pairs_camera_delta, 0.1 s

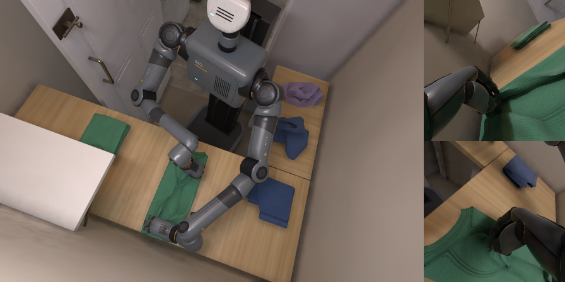R -95 127 1056, -36 20 91, 86 45 24, 8, tips 17 35 123, 25 59 125, 6 60 124, -14 59 121. L -244 347 978, -45 19 87, 85 39 36, 2, tips 17 -40 122, 25 -59 123, 6 -59 124, -14 -57 121. Base. Camera 1887, 8 -33 -94

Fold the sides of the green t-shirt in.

R: position x=+6 y=+1 z=+0 rotation rx=-1.5 ry=+3.6 rz=-1.4 grip=+9 thumb thumb_x=+0 thumb_y=-6 thumb_z=+0 index index_x=+1 index_y=+5 index_z=+0 middle middle_x=+0 middle_y=+5 middle_z=+0 ring ring_x=-1 ring_y=+6 ring_z=+0 | L: position x=+4 y=+2 z=-1 rotation rx=-1.0 ry=+4.2 rz=-1.6 grip=+17 thumb thumb_x=-1 thumb_y=+12 thumb_z=+3 index index_x=+0 index_y=-6 index_z=+1 middle middle_x=+0 middle_y=-6 middle_z=+1 ring ring_x=-1 ring_y=-8 ring_z=+0 | base forward=+0 left=+0 turn_left=+0.0
